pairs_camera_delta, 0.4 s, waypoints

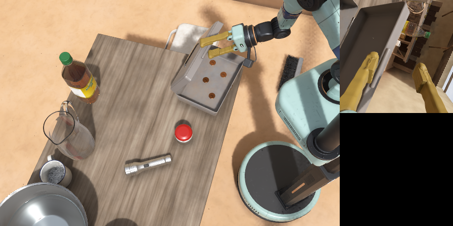R 124 -207 1122, -90 20 40, -44 -34 -83, 58. Camera 2081, -8 -39 -92

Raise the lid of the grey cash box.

position x=-66 y=-36 z=+5 rotation rx=+0.0 ry=+2.1 rz=-0.6
